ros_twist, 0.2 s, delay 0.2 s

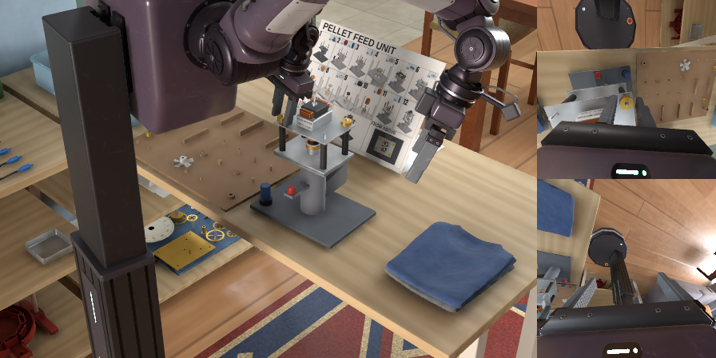R 269 -440 1208, -36 17 -92, -73 -67 16, 110. L 357 86 1025, -10 16 -98, -6 98 17, 32. Base. Camera -538 -1253 1914, 45 70 -55, 84 -55 -1

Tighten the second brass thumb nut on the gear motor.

right_twist: {linear: {x: 0.002, y: 0.000, z: 0.000}, angular: {x: 0.00, y: 0.00, z: 0.00}}
right_gripper: {position: 0.110}
left_twist: {linear: {x: 0.000, y: 0.001, z: 0.000}, angular: {x: 0.20, y: -0.34, z: 1.91}}
left_gripper: {position: 0.032}
cmd_vel: {linear: {x: 0.000, y: 0.000}, angular: {z: 0.00}}
